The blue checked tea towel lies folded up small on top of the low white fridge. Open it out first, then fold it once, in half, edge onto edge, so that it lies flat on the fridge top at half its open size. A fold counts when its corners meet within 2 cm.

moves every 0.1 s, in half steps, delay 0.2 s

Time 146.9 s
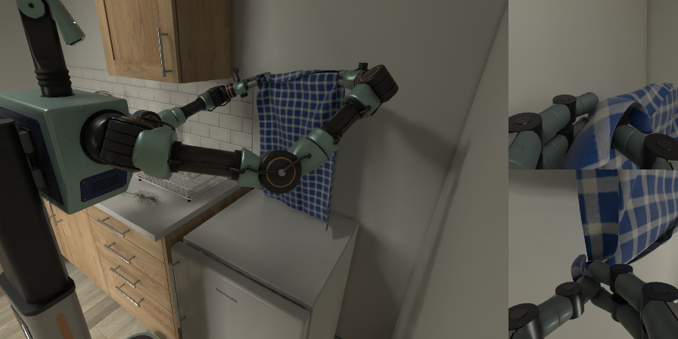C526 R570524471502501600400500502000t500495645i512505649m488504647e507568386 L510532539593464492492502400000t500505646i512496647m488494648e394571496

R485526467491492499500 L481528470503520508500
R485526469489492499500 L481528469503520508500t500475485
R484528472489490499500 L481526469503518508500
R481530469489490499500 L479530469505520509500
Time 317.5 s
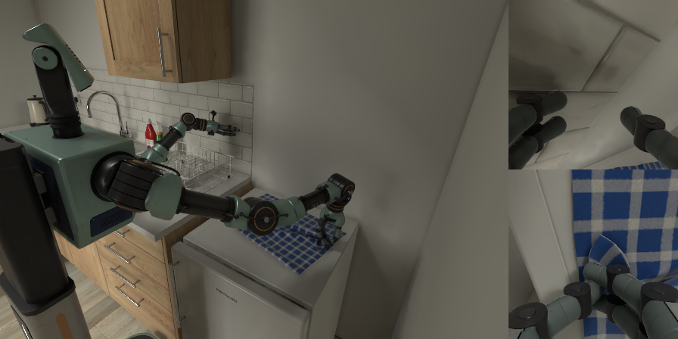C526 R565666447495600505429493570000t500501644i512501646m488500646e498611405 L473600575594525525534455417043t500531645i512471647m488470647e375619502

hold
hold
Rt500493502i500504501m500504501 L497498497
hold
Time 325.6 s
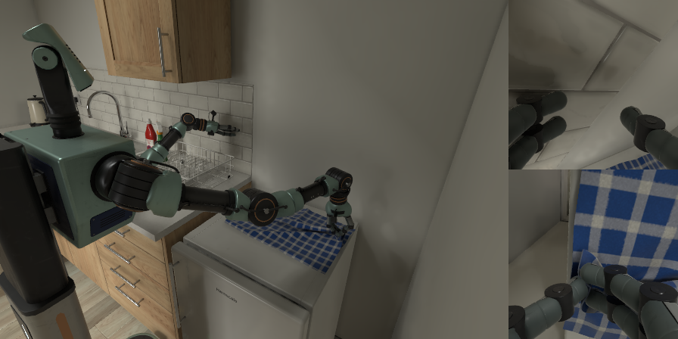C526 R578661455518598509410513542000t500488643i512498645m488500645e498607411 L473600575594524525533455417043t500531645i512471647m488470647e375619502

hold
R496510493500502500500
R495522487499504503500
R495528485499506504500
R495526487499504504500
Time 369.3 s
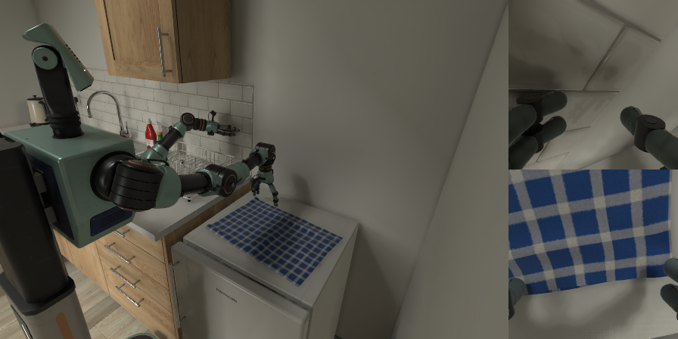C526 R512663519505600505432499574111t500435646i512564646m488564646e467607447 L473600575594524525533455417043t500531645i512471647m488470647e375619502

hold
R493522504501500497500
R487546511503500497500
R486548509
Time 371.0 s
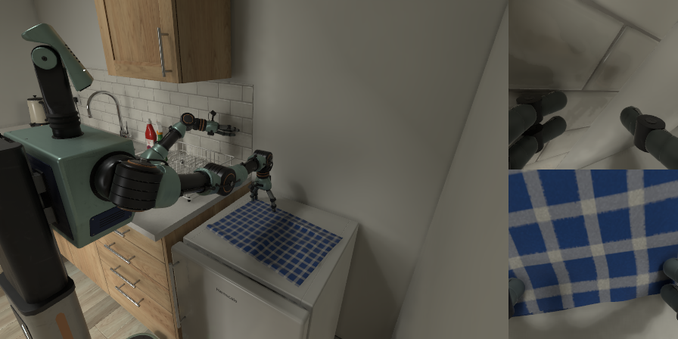C526 R510671521506600507432499574111t500435646i512564646m488564646e466605448 L473600575594524525533455417043t500531645i512471647m488470647e375619502

R508452474
R520448453
R526452440i500501500
R519470457
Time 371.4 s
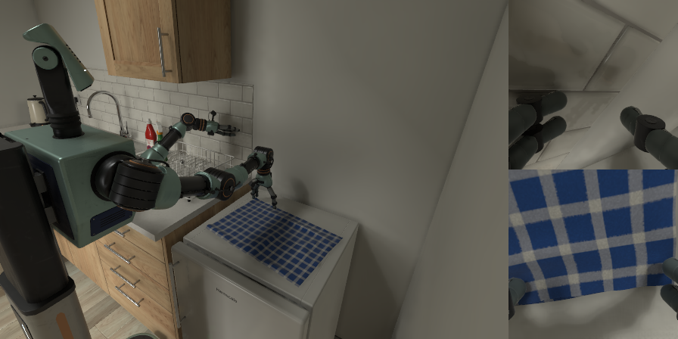C526 R511665519506600507432499574110t500436646i512563647m488564646e466610446 L473600575594524525533455417043t500531645i512471647m488470647e375619502

hold
hold
hold
hold
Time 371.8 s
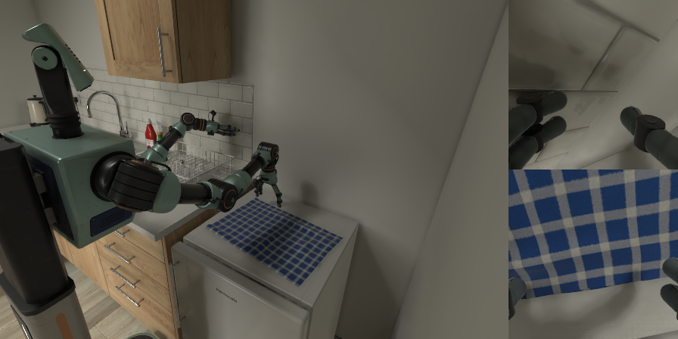C526 R515659511506600507432499574110t500436646i512564647m488564646e467616442 L473600574594524525533455417043t500531645i512471647m488470647e375619502

hold
R504460486508500493500
R509424476518500483500
R510410469520500478500
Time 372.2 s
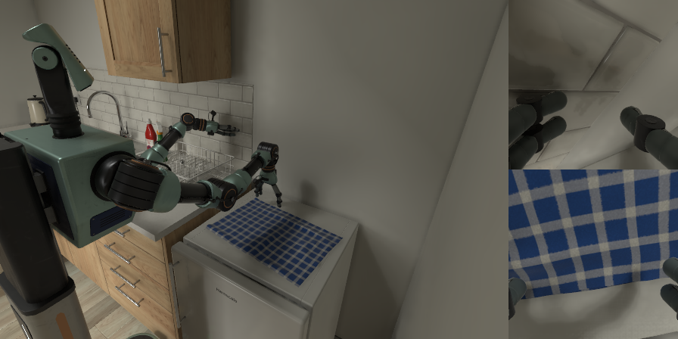C526 R515659511506600506432499574110t500436646i512564647m488564646e467616442 L473600575594524525533455417043t500531645i512471647m488470647e375619502

R511412464521500480500
R515412457524500479500
R517418450524500479500
R518422441524500479500
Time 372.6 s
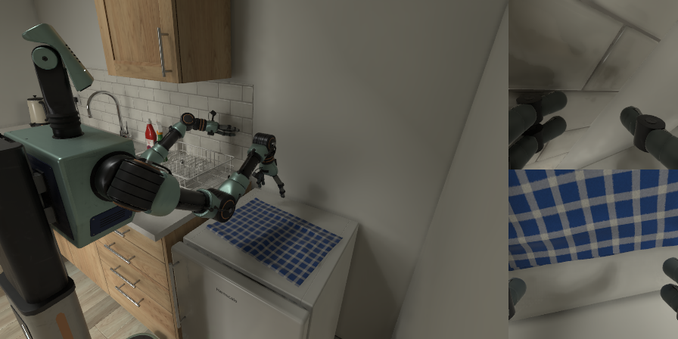C526 R517644507518597518432499573110t500436646i512564647m488564646e466624436 L473600575594524525533455417043t500531645i512471647m488470647e375619502

R517428439523500480500
R510454456514500487500
R502480482506500494500
hold
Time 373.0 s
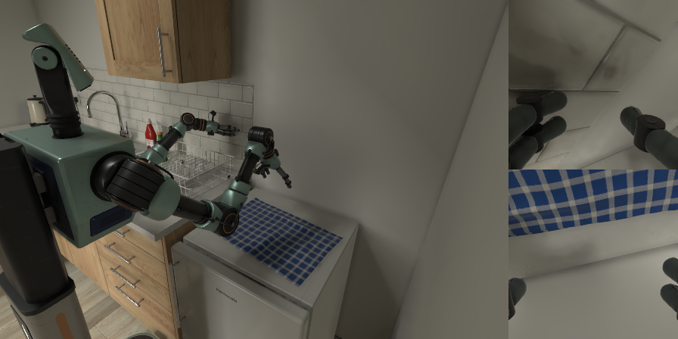C526 R522625495534587537432496573110t500436646i512564647m488564646e470631426 L473600575594524525533455417043t500531645i512471647m488470647e375619502

hold
hold
hold
hold
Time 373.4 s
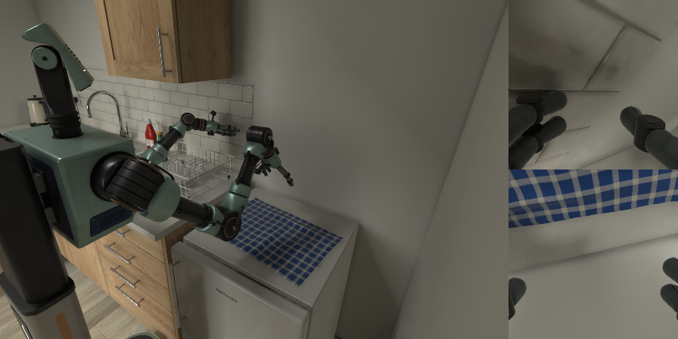C526 R522623493536584539432496573110t500436646i512564647m488564646e471632424 L473600575594524525533455417043t500531645i512471647m488470647e375619502

hold
hold
hold
hold
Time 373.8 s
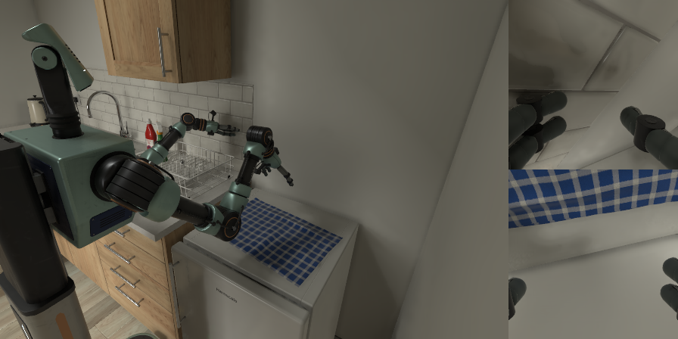C526 R522623493536585539432496573110t500436646i512564647m488564646e471632424 L473600575594524525533455417043t500531645i512471647m488470647e375619502

hold
hold
hold
hold
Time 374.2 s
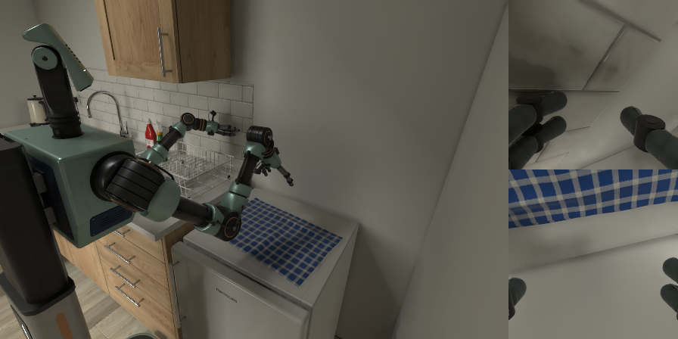C526 R522623493536585539432496573110t500436646i512564647m488564646e471632424 L473600575594524525533455417043t500531645i512471647m488470647e375619502

hold
hold
hold
hold
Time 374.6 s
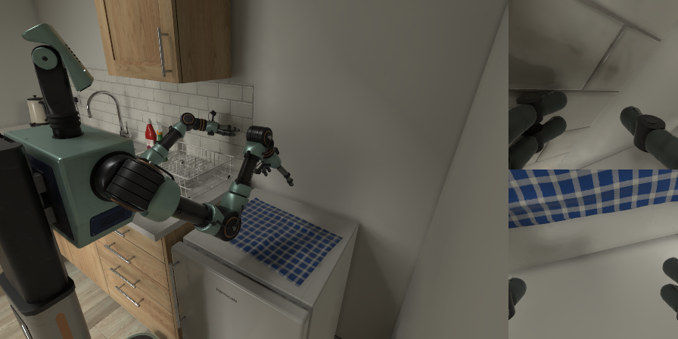C526 R522623493536585539432496573110t500436646i512564647m488564646e471632424 L473600575594524525533455417043t500531645i512471647m488470647e375619502

done
